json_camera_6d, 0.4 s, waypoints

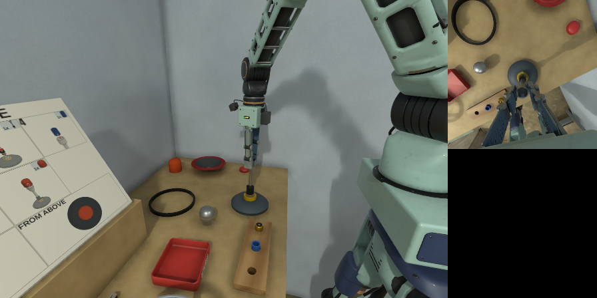R 89 37 704, 0 94 35, 50 -30 81, 28. Base. Camera 455, -1 -94 -35
{"arm": {"position": [0.089, 0.037, 0.704], "rotation": [-0.866, -0.175, 0.469, 0.501, -0.305, 0.810], "gripper": 0.028}, "base": [0.000, 0.000, 0.000]}

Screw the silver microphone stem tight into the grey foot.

{"arm": {"position": [0.090, 0.037, 0.703], "rotation": [-0.969, -0.078, 0.233, 0.245, -0.340, 0.908], "gripper": 0.040}, "base": [0.000, 0.000, 0.000]}
